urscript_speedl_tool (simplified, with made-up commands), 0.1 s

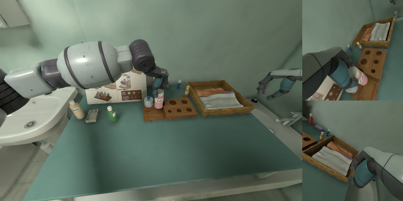R 589 339 438, -1 100 5, -10 -5 99, 26, tips 22 35 153, 30 81 154, 6 82 155. L 46 360 484, -1 100 0, -56 -1 -83, 39, tips 21 -26 153, 30 -87 154, 5 -84 154. Base. Head -6 41. Camera 527, 0 66 75, 100 0 0

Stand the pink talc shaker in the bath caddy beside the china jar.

right: speedl(in_tool([0.000, 0.000, 0.000, 0.00, 0.00, 0.00]), a=5)
right: rq_move(198)
right: set_thumb([0.000, 0.000, 0.000])
right: set_index([0.000, 0.000, 0.000])
right: set_middle([0.000, 0.000, 0.000])
left: speedl(in_tool([-0.018, -0.104, 0.013, 0.00, -0.01, -0.10]), a=5)
left: rq_move(204)
left: set_thumb([0.000, 0.000, 0.000])
left: set_index([0.000, 0.000, 0.000])
left: set_middle([0.000, 0.000, 0.000])
set_base([0.000, 0.000, 0.00])
set_head([0.00, 0.00])
